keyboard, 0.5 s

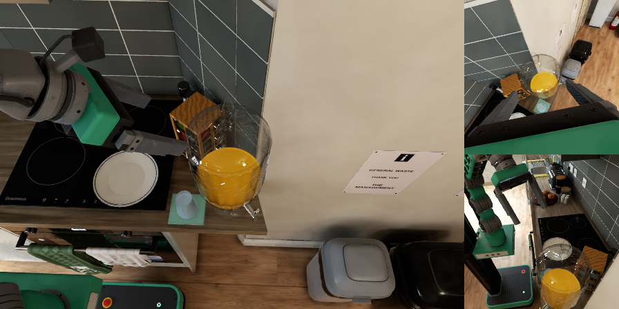R -121 374 291, 50 79 36, 59 0 -81, 110. Camera 938, 0 85 52, 100 0 0

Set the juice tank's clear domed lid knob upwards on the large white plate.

> d37 f17 w31
